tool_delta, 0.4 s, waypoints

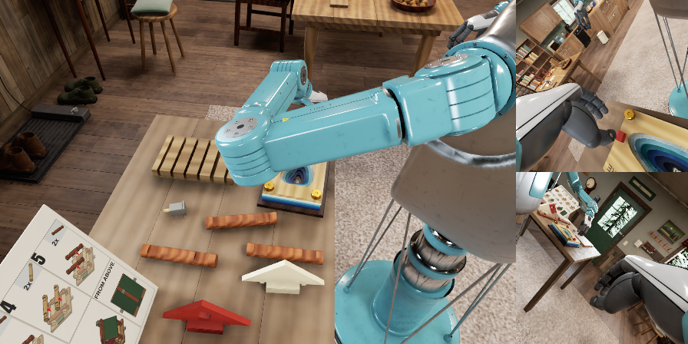R 628 544 1051, -34 94 -4, -93 -34 -11, 12, tips 16 33 125, 21 60 126, 4 60 125. L 148 614 764, -1 100 0, -65 -1 -76, 32, tips 15 -23 124, 24 -71 125, 7 -71 125. Base. Camera 748, 0 72 69, 100 -1 0

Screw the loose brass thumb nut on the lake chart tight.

R500500500500500500499t500500500i500500500m500500500 L490506519501501444501t500500500i500500500m500500500
